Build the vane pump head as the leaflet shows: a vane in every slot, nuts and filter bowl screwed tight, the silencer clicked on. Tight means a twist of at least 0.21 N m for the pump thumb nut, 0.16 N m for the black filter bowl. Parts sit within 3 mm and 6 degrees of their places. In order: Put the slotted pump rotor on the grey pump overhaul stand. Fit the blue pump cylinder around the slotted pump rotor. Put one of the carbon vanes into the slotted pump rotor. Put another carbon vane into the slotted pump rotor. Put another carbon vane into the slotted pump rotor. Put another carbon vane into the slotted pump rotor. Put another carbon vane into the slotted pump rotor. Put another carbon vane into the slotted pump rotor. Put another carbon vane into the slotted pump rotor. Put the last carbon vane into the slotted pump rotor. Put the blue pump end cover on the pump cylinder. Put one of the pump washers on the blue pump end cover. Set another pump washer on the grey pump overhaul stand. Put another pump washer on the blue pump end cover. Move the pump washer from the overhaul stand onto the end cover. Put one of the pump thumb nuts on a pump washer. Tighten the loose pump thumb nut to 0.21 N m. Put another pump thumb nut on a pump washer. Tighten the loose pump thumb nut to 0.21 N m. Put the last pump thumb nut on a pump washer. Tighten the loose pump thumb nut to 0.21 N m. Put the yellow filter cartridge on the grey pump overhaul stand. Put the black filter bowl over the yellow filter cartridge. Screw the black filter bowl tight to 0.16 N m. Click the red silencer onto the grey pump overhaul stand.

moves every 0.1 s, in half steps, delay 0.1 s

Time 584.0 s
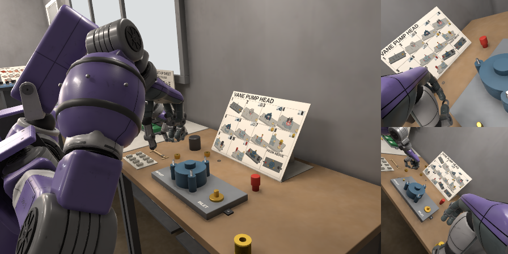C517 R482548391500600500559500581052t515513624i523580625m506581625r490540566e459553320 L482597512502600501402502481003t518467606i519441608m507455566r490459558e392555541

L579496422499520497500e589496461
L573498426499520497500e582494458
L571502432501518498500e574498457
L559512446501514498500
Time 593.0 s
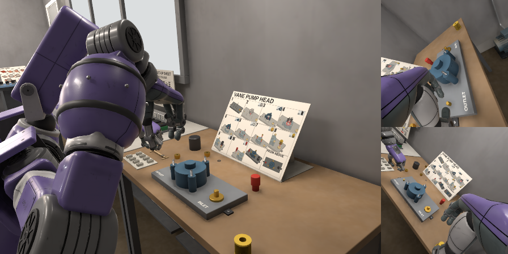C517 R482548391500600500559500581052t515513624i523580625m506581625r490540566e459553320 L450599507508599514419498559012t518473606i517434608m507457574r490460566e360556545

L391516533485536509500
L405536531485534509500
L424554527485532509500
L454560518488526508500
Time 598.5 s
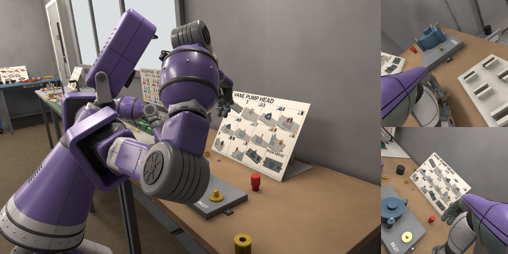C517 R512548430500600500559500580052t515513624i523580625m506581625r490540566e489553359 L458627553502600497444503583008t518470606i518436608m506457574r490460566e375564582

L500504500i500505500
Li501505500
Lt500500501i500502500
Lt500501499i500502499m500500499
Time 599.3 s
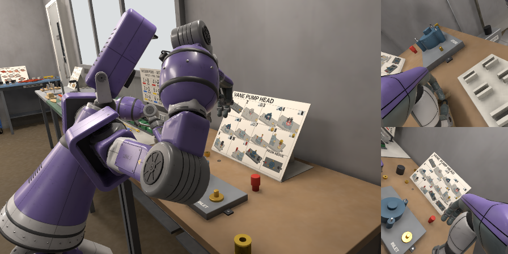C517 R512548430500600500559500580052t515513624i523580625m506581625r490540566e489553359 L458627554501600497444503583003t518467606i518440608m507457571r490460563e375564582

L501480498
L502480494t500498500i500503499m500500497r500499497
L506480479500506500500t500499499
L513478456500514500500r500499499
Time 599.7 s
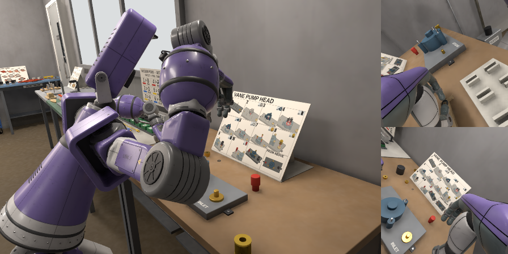C517 R512548430500600500559500580052t515513624i523580625m506581625r490540566e489553359 L458623552502600497445503584003t518467606i518441608m507456567r490459559e375564582

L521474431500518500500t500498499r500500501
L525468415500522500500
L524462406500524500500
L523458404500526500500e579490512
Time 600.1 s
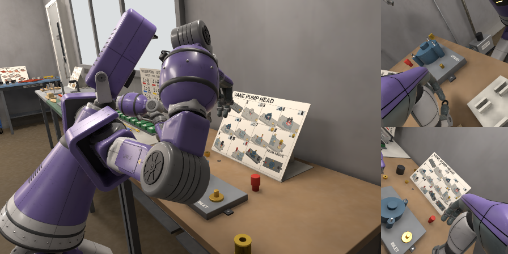C517 R512548430500600500559500580052t515513624i523580625m506581625r490540566e489553359 L463616535501600498459503591003t518467606i518441608m507457567r490459560e387564585

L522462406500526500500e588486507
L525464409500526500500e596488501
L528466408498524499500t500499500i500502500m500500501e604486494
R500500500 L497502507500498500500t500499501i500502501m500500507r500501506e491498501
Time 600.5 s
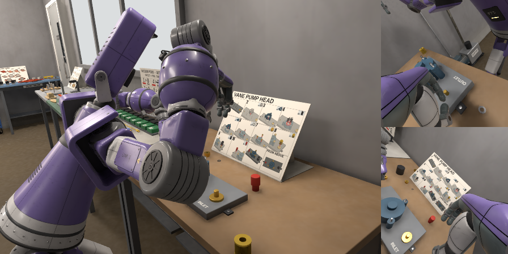C517 R512548430500600500559500580052t515513624i523580625m506581625r490540566e489553359 L468608516501600498476502597000t518465606i519444607m507457567r490459560e407561585

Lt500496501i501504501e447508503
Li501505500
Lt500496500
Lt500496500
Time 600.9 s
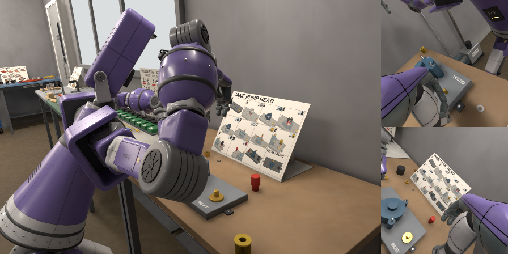C517 R512547430500600500559500580052t515513624i523580625m506581625r490540566e489553359 L466610521501600498471502596000t518462607i520448608m507457574r490460566e400562586

L500502500t500500499i499496500
L485508500500506500500t500506500i499490500
L468516498500514500500t500510501i498488500
L458526496500522500500
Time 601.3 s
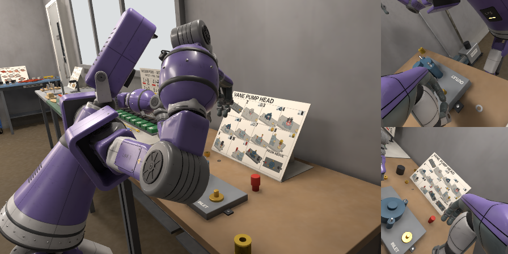C517 R512548430500600500559500580052t515513624i523580625m506581625r490540566e489553359 L463612521501600498476502597002t518466607i518440608m507457574r490460566e398563586

L452534496500528500500t500505500
L456544498498528499500
L461550500497528501500
L476548501499522502500
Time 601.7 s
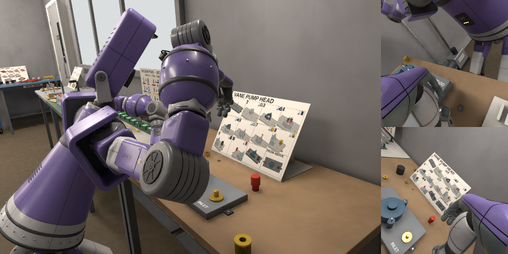C517 R512548430500600500559500580052t515513624i523580625m506581625r490540566e489553359 L454620521500600497495503600009t518470607i517435608m507457574r490460566e395566586

L491542501502514501500
L498526499500506500500
L500510500500502500500
hold
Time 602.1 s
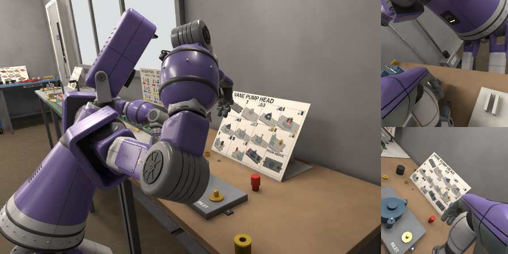C517 R512548430500600500559500580052t515513624i523580625m506581625r490540566e489553359 L453626521500600497502503600009t518470607i517435608m507457574r490460566e396569585

hold
L500500500
L498502499
L494506498
L494510498
L496510499
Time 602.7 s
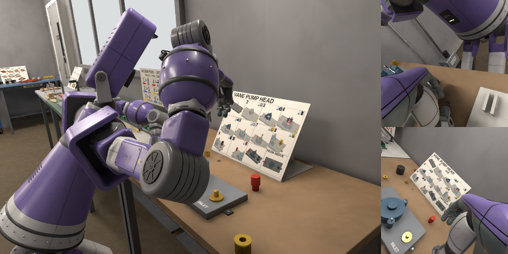C517 R512548430500600500559500580052t515513624i523580625m506581625r490540566e489553359 L452627520500600498502502600009t518470607i517435608m507457574r490460566e395569585

L498508499
L500506500e504494500
L502504501
L502504501
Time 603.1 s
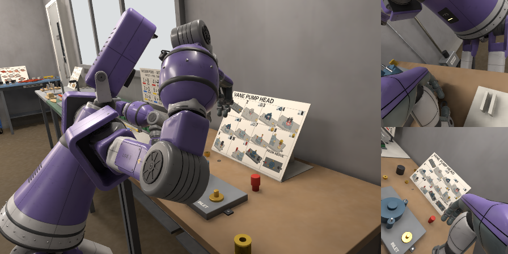C517 R512547430500600500559500580052t515513624i523580625m506581625r490540566e489553359 L452629520500600498502502600009t518470607i517435608m507457574r490460566e396568585

L501506498
L500500500
hold
L500500500
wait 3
Lt500499500i500501500
L501502498t500495500i501505500
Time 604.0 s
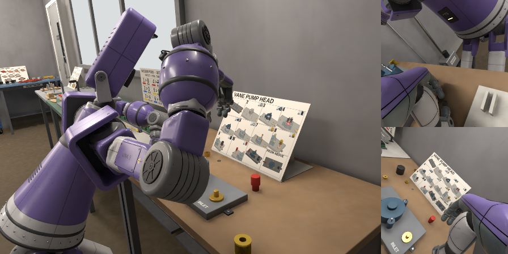C517 R512548430500600500559500580052t515513624i523580625m506581625r490540566e489553359 L452629520500600498502502600009t518470607i518436608m507457574r490460566e396569585

L501504498
L500504500i501505500
Li500505500
Lt500503500i500501500
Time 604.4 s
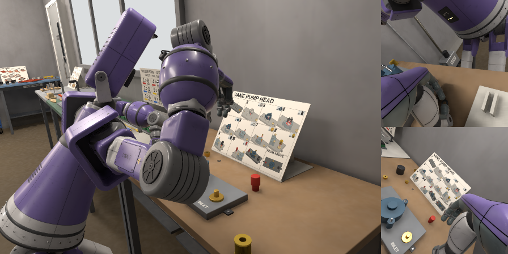C517 R512548429500600500559500580052t515513624i523580625m506581625r490540566e489553359 L452629520500600497502503600003t518466607i518441608m507457574r490460566e396569585

Lt500500499i500503499m500500499r500500498
Lt500499498i500503498m500500497r500500497
L499498502t500497499i500504499
L499492502m500500497r500500497
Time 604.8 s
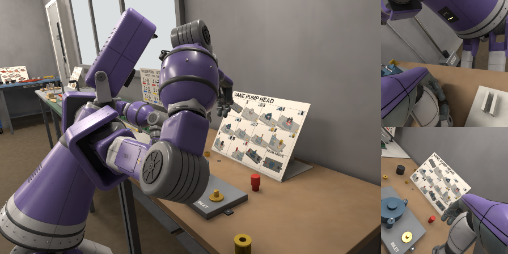C517 R512548430500600500559500580052t515513624i523580625m506581625r490540566e489553359 L452629520500600498502502600003t518467606i518441608m507457571r490460564e396569585

L500484500t500497499i501504498m500500497r500500497
L501478498i501504498m500500497
L501468498t500498499i500503499m500500497r500499498
L501456498
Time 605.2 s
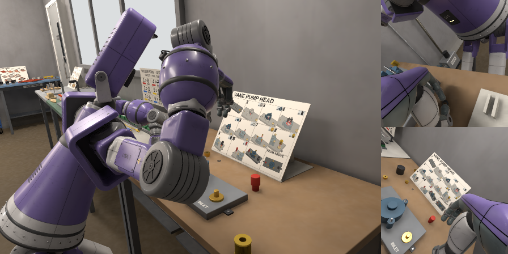C517 R512548430500600500559500580052t515513624i523580625m506581625r490540566e489553359 L452624520500600498502502600003t518467607i518442608m507456568r490460561e396567586

L505438493
L511422489500502500500i501503498m500500501
L517414479e532466502
L521412468
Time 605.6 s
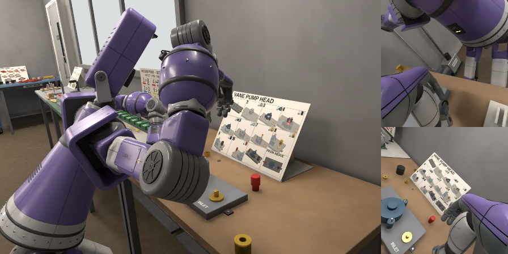C517 R512548430500600500559500580052t515513624i523580625m506581625r490540566e489553359 L454609518500600498502502600003t518467607i519442608m507457568r490459560e399562586

L531428450
L542448433
L551470421t500497498m500500499e605474479
L555486414i500504498r500499499e611476469
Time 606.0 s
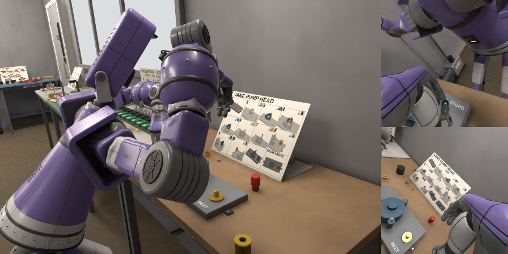C517 R512548430500600500559500580052t515513624i523580625m506581625r490540566e489553359 L462597505500600498503502600003t518467607i519442608m507456568r490459560e417556583

L556498417m500499498e605484462
L555504421r500499498e599492455
L544516438m500499498e572500464
L528528462
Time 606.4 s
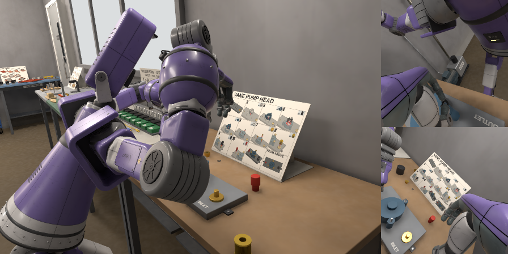C517 R512548429500600500559500580052t515513624i523580625m506581625r490540566e489553359 L473598489499600498503502600003t518467607i518442608m507455566r490458558e437554575

L514528482
hold
hold
hold
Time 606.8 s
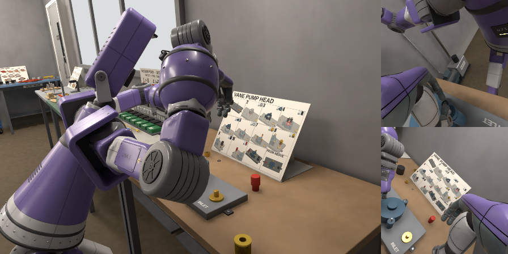C517 R512548430500600500559500580052t515513624i523580625m506581625r490540566e489553359 L475602486500600498503502600003t518467607i518442608m507455565r490458558e439555574

L507506503
L513512505497500501500
L511512504
L506508502
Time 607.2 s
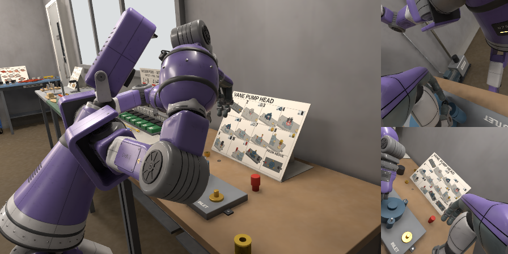C517 R512548430500600500559500580052t515513624i523580625m506581625r490540566e489553359 L477603487499600496503504600003t518467607i518442608m507455565r490458558e440557574

L504504501
hold
L502502501
hold
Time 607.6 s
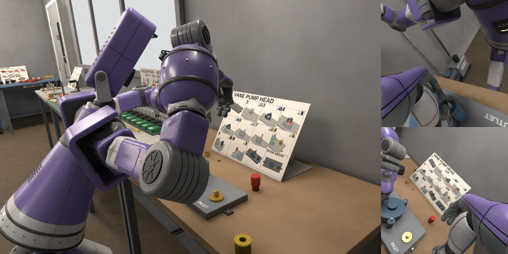C517 R512548430500600500559500580052t515513624i523580625m506581625r490540566e489553359 L477604487499600496503504600003t518467607i518442608m507455565r490458558e440558574

hold
L498500499
hold
L499502502
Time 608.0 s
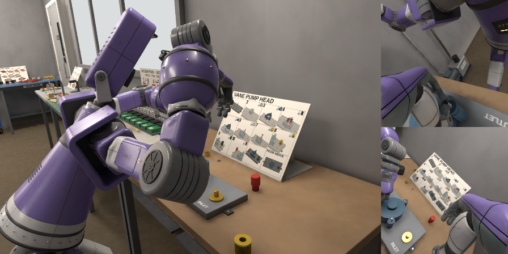C517 R512548430500600500559500580052t515513624i523580625m506581625r490540566e489553359 L477604487499600497503503600003t518467607i518442608m507455565r490458558e440558574

L501502503
hold
L504502501
hold
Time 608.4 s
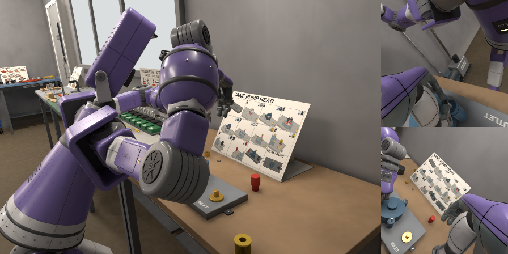C517 R512548429500600500559500580052t515513624i523580625m506581625r490540566e489553359 L477604487499600496503504600003t518467606i518442608m507455565r490458558e440558574

L502504501
L498506499
hold
hold
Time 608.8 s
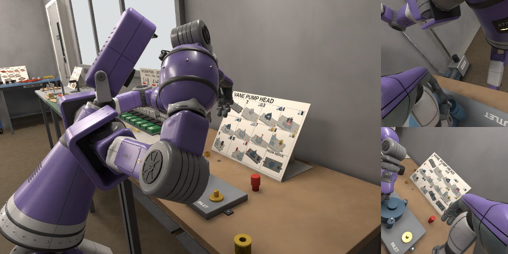C517 R512548430500600500559500580052t515513624i523580625m506581625r490540566e489553359 L477605487499600497503503600003t518467606i519443607m507455565r490458558e440558574

hold
Lt500498499i500502500
Lt500500499i500500501
Lt500501500i500499500
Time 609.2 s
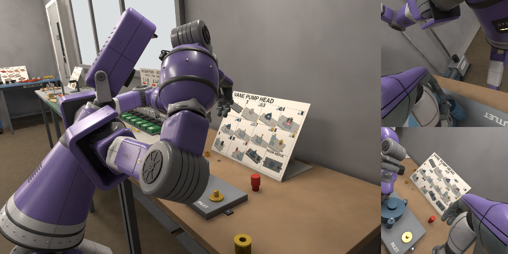C517 R512548430500600500559500580052t515513624i523580625m506581625r490540566e489553359 L477605487499600497503504600003t518467607i518443608m507455565r490458558e440558574

Lt500502500i500498500
Lt500503500i500497499
Lt500503500i499497500
Lt500505500i499493500m500501504r500501503
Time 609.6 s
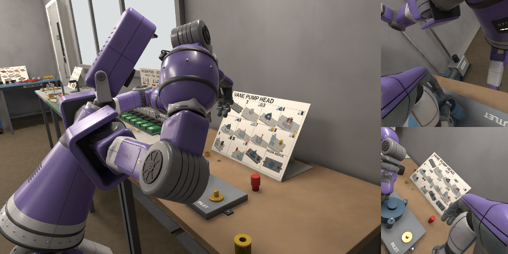C517 R512548430500600500559500580052t515513624i523580625m506581625r490540566e489553359 L477605487499600497503503600007t518470606i518440607m507455565r490458558e440558574

Lt500503500m500500506r500501505
Lm499501507r500501505
Lm499500505r500501505
L503492503i500499500
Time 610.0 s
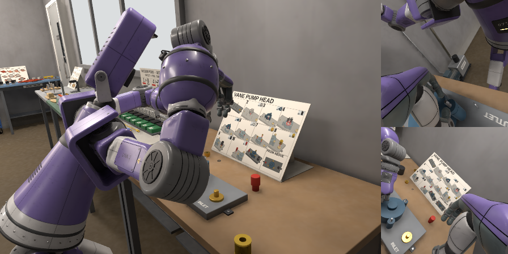C517 R512548430500600500559500580052t515513624i523580625m506581625r490540566e489553359 L477605487499600497503504600013t518473606i517434607m506456572r490459563e440558574

L507480509m500500502
L519476523500496500500r500500501
L536482540502490501500e486490509
L553488557502484501500e483494510
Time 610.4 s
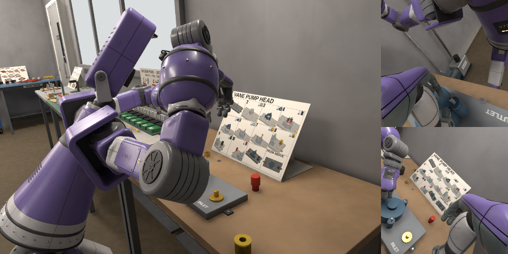C517 R512548429500600500559500580052t515513624i523580625m506581625r490540566e489553359 L481601492500600497499503600013t518473606i517433607m506456574r490459566e438557575

L566490567500482500500e489498506
L574494574500480500500e491502505
L574498579501480498500e497502501
L574500579503480499500e500502500
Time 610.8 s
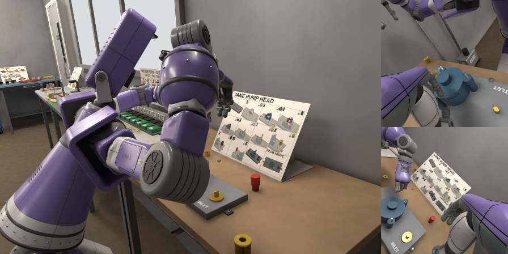C517 R512547430500600500559499580052t515513624i523580625m506581625r490540566e489553359 L496599507500600497485503599013t518473606i517433607m506456574r490459566e436557576

L577500578503478499500e514502493
L576508573502480501500e517502490
L572520574501480498500
L565542569501480498500
